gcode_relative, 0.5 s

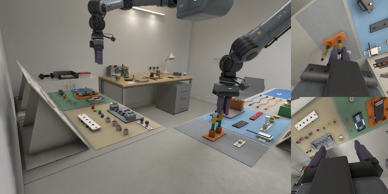R 577 -161 286, 0 0 -100, 0 -100 0, 94. L 120 369 115, 0 0 -100, -94 35 0, 16. Base. Camera 719 844 360, -40 -87 -28, -91 40 4

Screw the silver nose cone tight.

T2 G91 G1 X0.4 Y0.1 Z-0.3 A-0.4 B0.0 C-60.4 S0.0
